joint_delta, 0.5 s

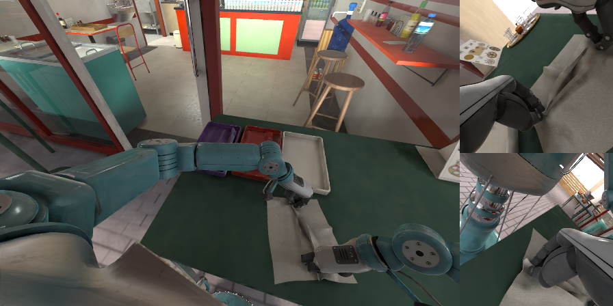R joints 83 50 -108 116 101 -43 -58, 323 -121 13, -1 1 -100, -36 93 1, 0, tips 15 43 121, 17 55 124, 3 55 123. L joints 63 22 -75 91 62 -53 -6, 478 -19 16, 1 -1 -100, -36 93 -2, 0, tips 12 -47 121, 21 -57 125, 4 -58 125. Torso joints 300. Base. Head 28 46. Camera 141 38 536, 61 33 -72, 47 -88 0

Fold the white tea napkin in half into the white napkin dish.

R504501502504500497505500t504523489i502483492m501492497 L501503499503501493502500t507479489i498519492m500509496 B500500500
